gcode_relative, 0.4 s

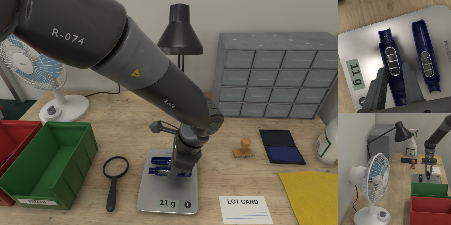R 393 -278 879, 1 33 -94, 100 -1 1, 25. Camera 48 -311 1376, 77 8 -63, 8 -100 -3

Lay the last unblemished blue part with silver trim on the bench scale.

G91 G1 X-2.2 Y2.4 Z-16.7 A-0.3 B0.3 C0.3 S20.6
